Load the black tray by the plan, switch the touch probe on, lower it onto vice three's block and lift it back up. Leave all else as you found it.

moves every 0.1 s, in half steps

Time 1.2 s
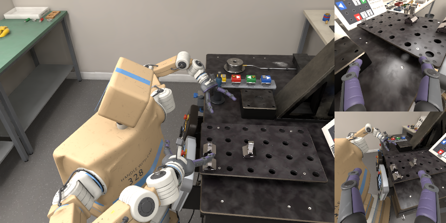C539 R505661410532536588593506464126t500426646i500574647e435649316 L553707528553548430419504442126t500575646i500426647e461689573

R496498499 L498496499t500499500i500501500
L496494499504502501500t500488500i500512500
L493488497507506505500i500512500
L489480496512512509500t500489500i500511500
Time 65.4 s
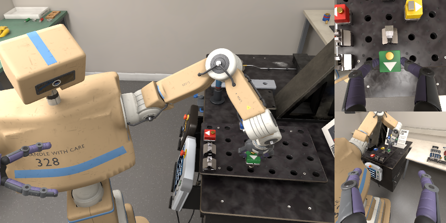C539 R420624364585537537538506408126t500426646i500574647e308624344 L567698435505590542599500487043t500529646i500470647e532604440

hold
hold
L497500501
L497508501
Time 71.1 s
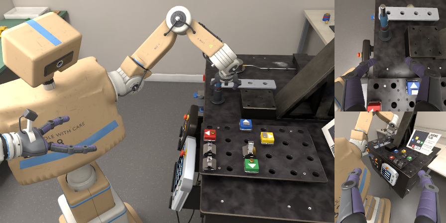C539 R430624393569537563566506425126t500426646i500574647e330624339 L553680523511584554599494489066t500542646i500459647e503593505

B480497542
B487498526
hold
hold
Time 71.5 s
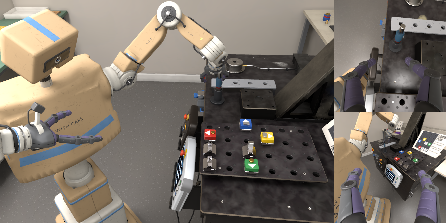C539 R431624401563537568572506430126t500426646i500574647e336624338 L542680541506584554600494498066t500542646i500459647e494593518

hold
hold
hold
hold
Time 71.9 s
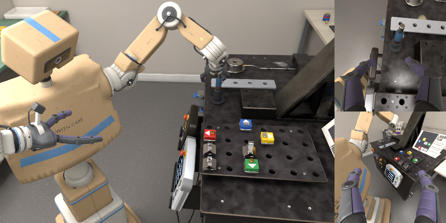C539 R431624401563537568572506430126t500426646i500574647e336624338 L543680540506584554600494498066t500542646i500459647e494593518

hold
hold
hold
hold
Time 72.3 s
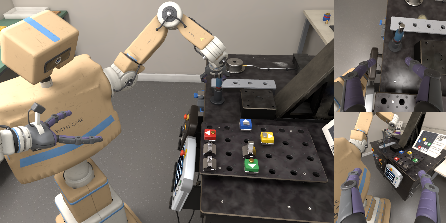C539 R431624400563537568572506430126t500426646i500574647e336624338 L543680540506584554600494498066t500542646i500459647e494593518

L502498512504504501500
L509500525507508503500
L517504539512512503500
L522506547516516504500
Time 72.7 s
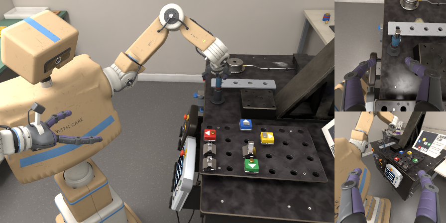C539 R431624400563537568572506430126t500426646i500574647e336624338 L545680545508581558600496493066t500542646i500459647e496595517

L521506549516516502500
L520504547516516502500
L514502536513514501500
L509502525510510502500
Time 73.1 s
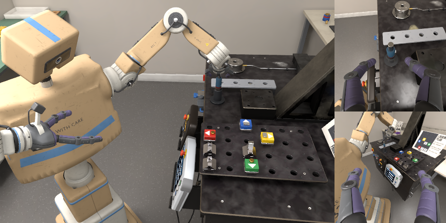C539 R431624401563537568572506430126t500426646i500574647e336624338 L551682555513574566598500481066t500542646i500459647e498598517

L503498514
L500496506503502499500
hold
hold
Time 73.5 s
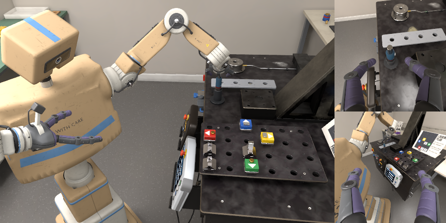C539 R431624400563537568572506430126t500426646i500574647e336624338 L551682556514573567598500479066t500542646i500459647e499598517

L498508506
L499520513
L500526515
L500526517
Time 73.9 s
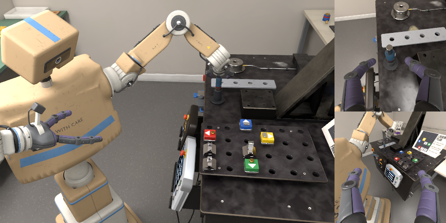C539 R431624401563537568572506430126t500426646i500574647e336624338 L552686558514573567598500479066t500542646i500459647e500601518

L500524517
L500524517
L501524520
L501528524
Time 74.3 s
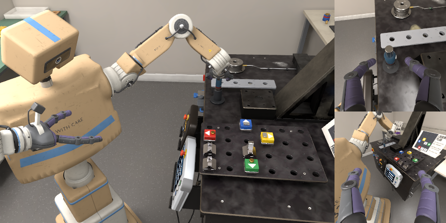C539 R431624400563537568572506430126t500426646i500574647e336624338 L552692562514573567598500480066t500542646i500459647e502605520

L501524520
L500518517
L497510512
L497506507
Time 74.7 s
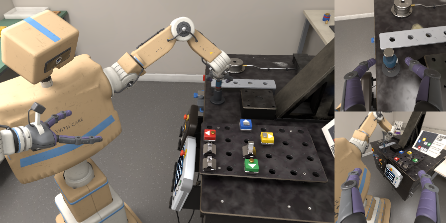C539 R431624401563537568572506430126t500426646i500574647e336624338 L553697565514573567598500479066t500542646i500459647e504608522

hold
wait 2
Lt500488500i500512500
hold
Lt500488500i500512500
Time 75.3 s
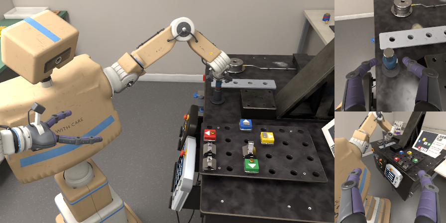C539 R431624400563537568572506430126t500426646i500574647e336624338 L553697566514573567598500479051t500534646i500466647e504609522

Lt500488500i500512500
Lt500488500i500512500
Lt500497500i500505499
Lt500492497i500514495
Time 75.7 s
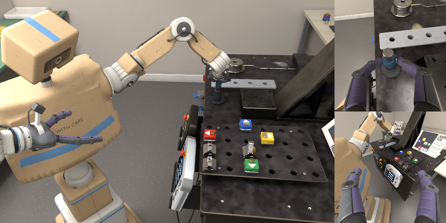C539 R431624401563537568572506430126t500426646i500574647e336624338 L553697565514573567598500479030t500523646i500477647e504609522

Lt500485493i500524489
Lt500479491i500530486
Li500528488
Lt500479492i500529487
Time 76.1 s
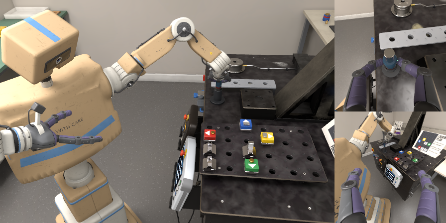C539 R431624401563537568572506430126t500426646i500574647e336624338 L553697566514573567598500479025t500521645i500480645e504609522

hold
Li500529487
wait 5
L497494501
hold
hold
hold
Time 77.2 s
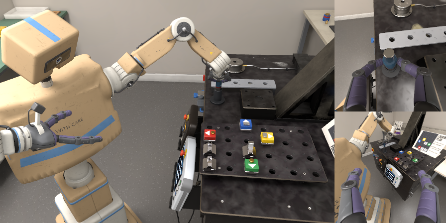C539 R431624401563537568572506430126t500426646i500574647e336624338 L553697566514573567598500479025t500521645i500479645e504609522

L496480500
L496462500
L496444500
L496436500
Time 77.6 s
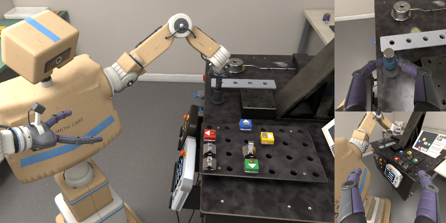C539 R431624401563537568572506430126t500426646i500574647e336624338 L553690566514573567598500479025t500521645i500479645e502605522

L496432499
L496430499500502500500
L494436493500508500500
L492442482500516500500
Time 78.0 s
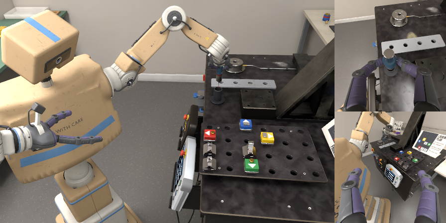C539 R431624400563537568572506430126t500426646i500574647e336624338 L553678565516573566597500477025t500521645i500479645e496597521

L486448454500526500500e455462515
L481454428500534500500e451470530
L478458409501538498500e454472518
L479462401500538500500
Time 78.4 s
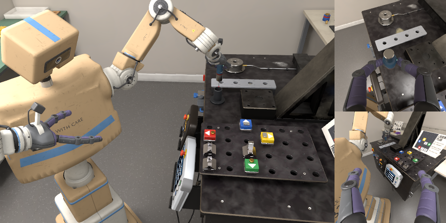C539 R431624401563537568572506430126t500426646i500574647e336624338 L550668549533573560588499452025t500521645i500479645e486590525

L479466395500536500500e471476493
L483468392499538502500e479484498
L486470395499538502500
L489472397498538499500
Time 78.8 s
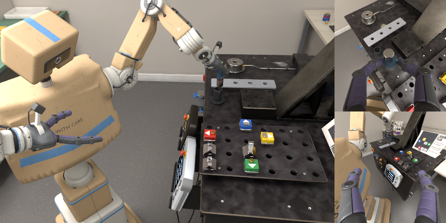C539 R431624401563537568572506430126t500426646i500574647e336624338 L547662527548573549572500431025t500521645i500479645e480585524

L493476394498538499500e498494488
L496478395499540502500e506500490
L504482398499540502500
L509486402497540501500e512502485
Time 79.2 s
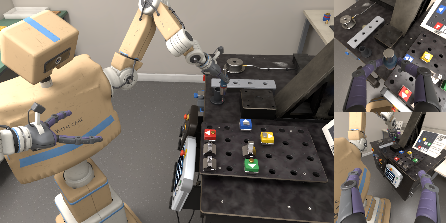C539 R431624400563537568572506430126t500426646i500574647e336624338 L548658506559573534550500414025t500521645i500479645e479583521

L512488404498540499500e523510490
L517492408498538499500e524510488
L523496408498538499500
L528500412498538499500e533518487
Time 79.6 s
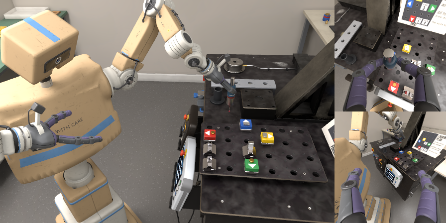C539 R431624400563537568571506430126t500426646i500574647e336624338 L552658486566573517525500403025t500521645i500479645e483585518

L533506412500540500500e544530492
L538510416498540499500e546532492
L542514420498538499500e549540491
L544516423498536499500e547540489
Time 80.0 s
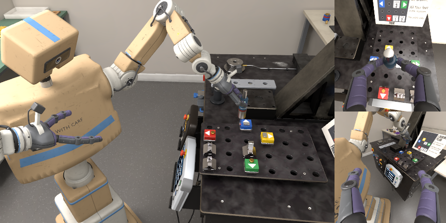C539 R431624400563537568571506430126t500426646i500574647e336624338 L561661468568573499498500400025t500521645i500479645e492591516

L541520434498532499500
L535516445498528499500
L526512461498520499500
L517506472498514499500
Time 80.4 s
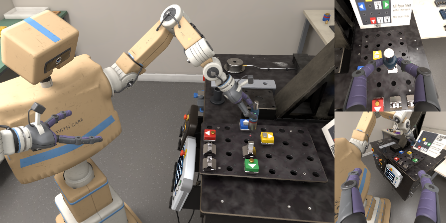C539 R431624400563537568571506430126t500426646i500574647e336624338 L568665457567574487481499402025t500521645i500479645e498596513

L508502486
hold
hold
hold
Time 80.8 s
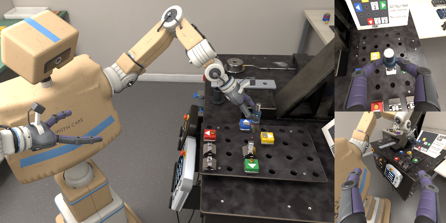C539 R431624401563537568572506430126t500426646i500574647e336624338 L569665456566573485479499402025t500521645i500479645e499597513

L496508500
L494518500501500498500
L496518500
L496512500
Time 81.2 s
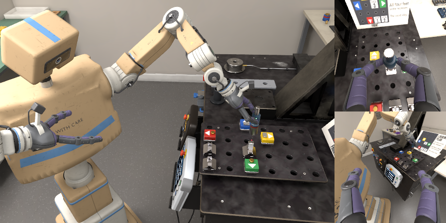C539 R431624400563537568572506430126t500426646i500574647e336624338 L569669455567573485479499402025t500521645i500479645e500598512

L496508500
L496506500
L497504501
L497502501
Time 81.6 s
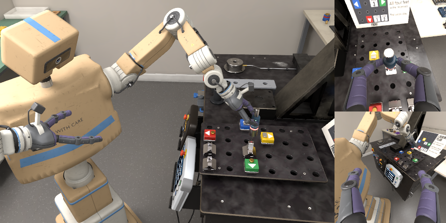C539 R431624401563537568572506430126t500426646i500574647e336624338 L569671455567573485479499402025t500521645i500479645e501599512

hold
hold
hold
L496478500
L496458500
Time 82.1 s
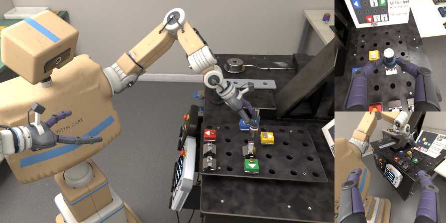C539 R431624400563537568572506430126t500426646i500574647e336624338 L569670455567573485479499402025t500521645i500479645e501599512

L495448502500496500500
L493452506502490501500
L486460518500480500500e490484481
L480468535500470500500e491486484
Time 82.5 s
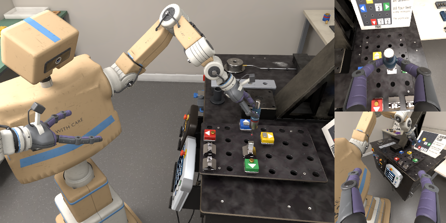C539 R431624400563537568572506430126t500426646i500574647e336624338 L568661457567573490486499401025t500521645i500479645e498595511

L468474558500464500500
L461474577500460500500
L452476593502458501500
L449480600502458501500e461468511
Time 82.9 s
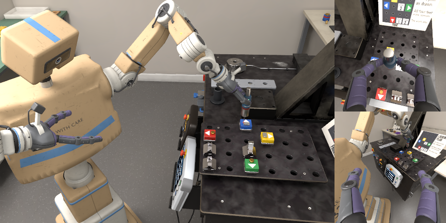C539 R431624401563537568572506430126t500426646i500574647e336624338 L562657469568573505509499400025t500521645i500479645e493591513

L448486604502458501500e455466515
L449490607502458501500e460474519
L453496608502458501500e464478516
L457502610502458501500e467484517
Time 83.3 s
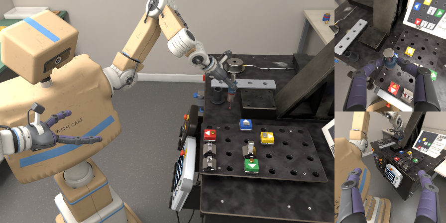C539 R431624400563537568572506430126t500426646i500574647e336624338 L552656494562573527541499409025t500521645i500479645e485586519

L462508607502458501500e473488513
L465512609502458501500e478492511
L471518607502458501500e490500513
L478522605500458500500e499504508
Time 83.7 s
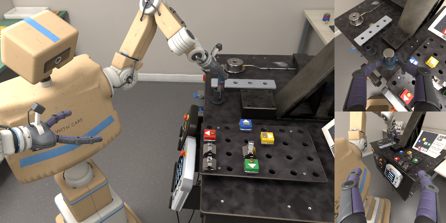C539 R431624400563537568572506430126t500426646i500574647e336624338 L545659517552573544565499424025t500521645i500479645e480585523

L487528604500458500500e507506503
L494530603502458501500e517514505
L503536602502460501500e532524506
L513540604500460500500e538524496
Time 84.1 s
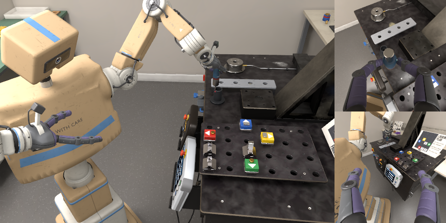C539 R431624400563537568572506430126t500426646i500574647e336624338 L544665536538574556583500444025t500521645i500479645e483588526

L522542603500460500500e544530492
L524540596503464499500
L526534581503470499500
L525526568501476498500
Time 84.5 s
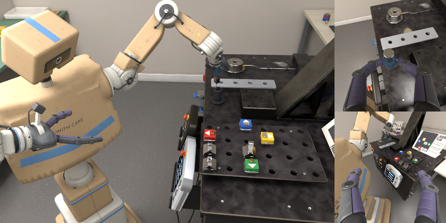C539 R431624401563537568571506430126t500426646i500574647e336624338 L550675558520574564595500470025t500521645i500479645e492595525

L519520550501484498500
L513512533501490498500
L506504517
hold
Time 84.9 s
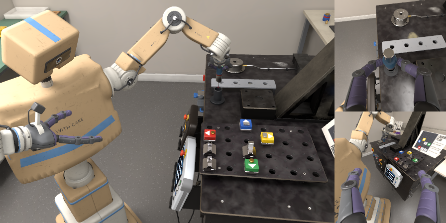C539 R431624401563537568571506430126t500426646i500574647e335624338 L553679566514574566598500479025t500521645i500479645e497601526

hold
hold
L497508501502500501500
L496522500
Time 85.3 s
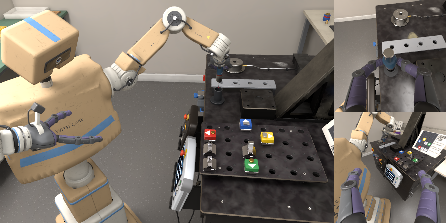C539 R431624401563537568572506430126t500426646i500574647e336624338 L553679566514574566598500479025t500521645i500479645e497601526

L496534499503500499500
L496540499
L496540500
L496536500
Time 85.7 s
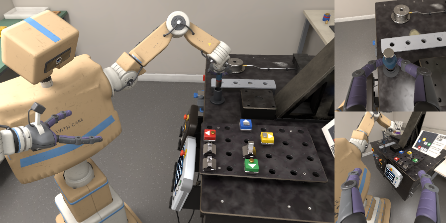C539 R431624401563537568572506430126t500426646i500574647e336624338 L553688566514573567598500479025t500521645i500479645e500606526

L496530500
L496526500
L496522499
L498518499
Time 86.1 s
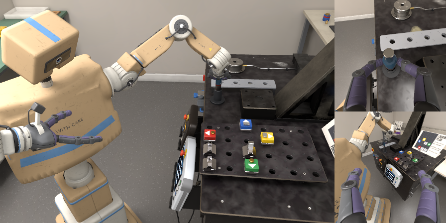C539 R431624401563537568572506430126t500426646i500574647e336624338 L553695566514573567598500479025t500521645i500479645e502610527

L497512501
L496508500
Lt500479491i500529488
L496498499
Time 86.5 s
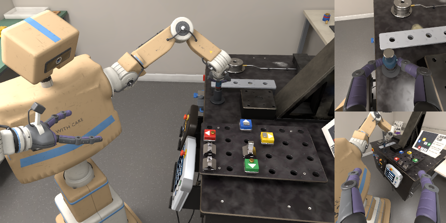C539 R431624401563537568572506430126t500426646i500574647e336624338 L553697566514573567598500479025t500521645i500479645e503611527

hold
hold
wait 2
L497498501
hold
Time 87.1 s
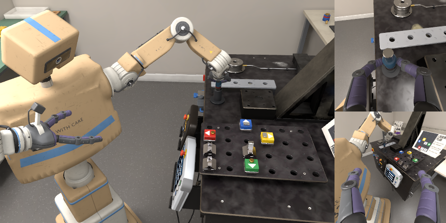C539 R431624401563537568572506430126t500426646i500574647e336624338 L553697566514573567598500479025t500520645i500479646e503611527

L496498500
hold
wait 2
L497500501t500489496i500516495
Lt500500501i500501500
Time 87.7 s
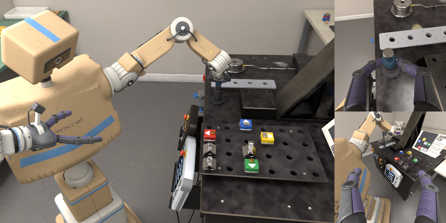C539 R431624401563537568572506430126t500426646i500574647e336624338 L553697566514573567598500479025t500520645i500479646e503611527

Lt500502500i500498500
Lt500504500i500496500
Lt500510500i500490500
Lt500518500i500482500
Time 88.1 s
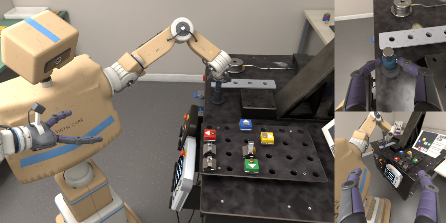C539 R431624401563537568572506430126t500426646i500574647e336624338 L553698566514573567598500479033t500524645i500476646e503612527

Lt500516500i500486500
Lt500509500
Lt500501500i500498500
hold
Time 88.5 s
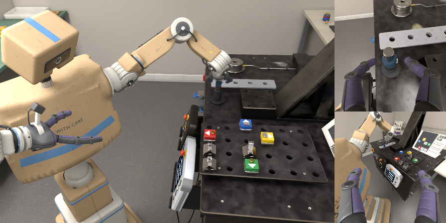C539 R431624400563537568572506430126t500426646i500574647e336624338 L553698566514573567598500479063t500540646i500461646e503612527

L495488496
L493474484
L490458472
L486446464498504499500e484454476
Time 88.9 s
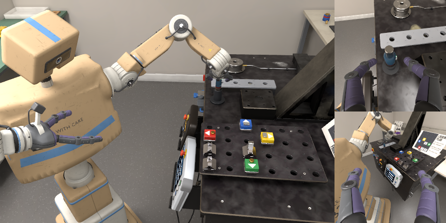C539 R431624401563537568572506430126t500426646i500574647e336624338 L553694563515573567598500479062t500539646i500461646e502608526

L475436460498506499500e472438474
L462426459499508497500e458432481
L464424456
L477430450500498500500
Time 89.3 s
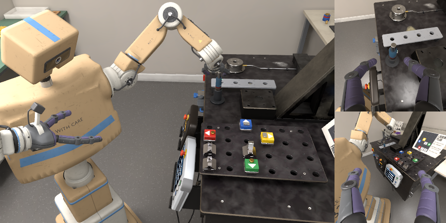C539 R431624400563537568572506430126t500426646i500574647e336624338 L547680554519573566597498474062t500539646i500461646e494595522

L489444451500492504500
L494458461500490504500
L493472474
L493484491
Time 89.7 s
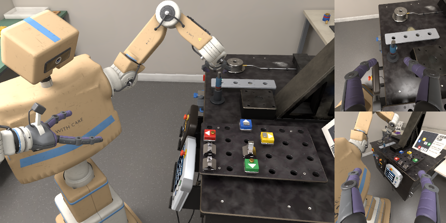C539 R431624400563537568572506430126t500426646i500574647e336624338 L545671545515573567598500479062t500539646i500461646e493591515

hold
hold
hold
hold
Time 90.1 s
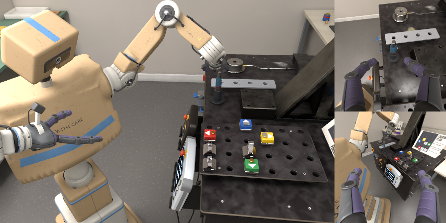C539 R431624401563537568572506430126t500426646i500574647e336624338 L545670545515573567598500479062t500539646i500461646e493591515

hold
hold
hold
hold
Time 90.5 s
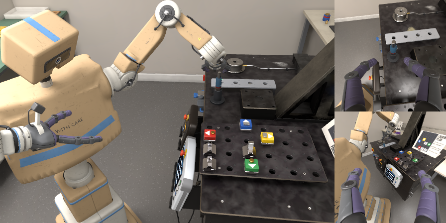C539 R431624401563537568572506430126t500426646i500574647e336624338 L545670545515573567598500479062t500539646i500461646e493591515

hold
hold
hold
hold
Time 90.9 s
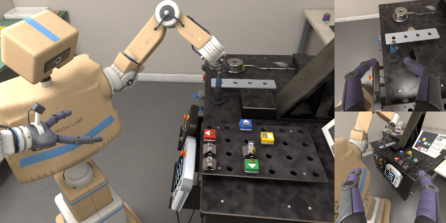C539 R431624401563537568572506430126t500426646i500574647e336624338 L545670545515573567598500479062t500539646i500461646e493591515

done
